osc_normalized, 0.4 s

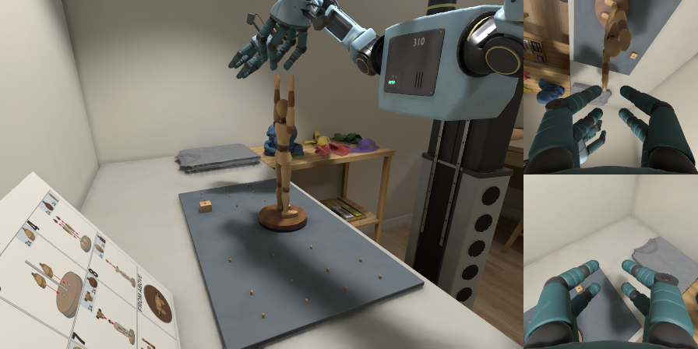R 525 -210 1175, 71 -32 -62, -42 -91 0, 29, tips 19 -23 131, 19 23 131, -19 23 131, -19 -23 131. L 465 3 1192, 23 -42 -88, 88 48 0, 23, tips 18 20 131, 19 -20 131, -19 -19 131, -19 20 131. Base. Camera 634 685 1165, -18 -93 -34, -98 19 -2

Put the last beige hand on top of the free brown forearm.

[-0.002, 0.002, 0.001, 0.000, 0.000, 0.000, 0.48, 0.000, 0.000, 0.000, 0.000, 0.000, 0.000, 0.000, 0.000, 0.000, 0.000, 0.000, 0.000, -0.007, -0.055, -0.013, 0.011, 0.002, 0.046, 0.58, 0.000, 0.000, 0.000, 0.000, 0.000, 0.000, 0.000, 0.000, 0.000, 0.000, 0.000, 0.000, 0.000, 0.000, 0.000]
